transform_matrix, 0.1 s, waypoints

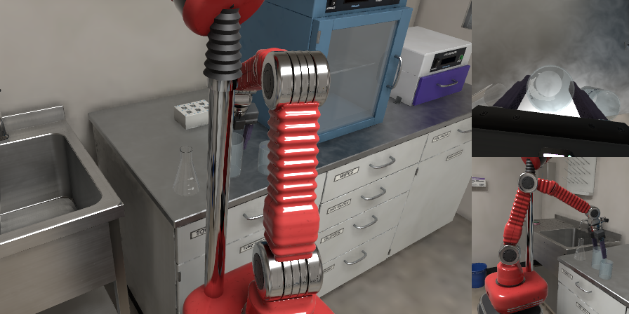R 212 519 94, 8 29 -95, 96 -27 0, 89. Camera -461 -457 802, 49 69 -53, 83 -56 6
matrix: 0.254 0.964 0.081 0.212 0.919 -0.266 0.290 0.519 0.301 0.001 -0.954 0.094; gripper: 0.089

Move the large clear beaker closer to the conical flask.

matrix: 0.253 0.964 0.083 0.205 0.919 -0.266 0.292 0.517 0.304 0.002 -0.953 0.114; gripper: 0.073
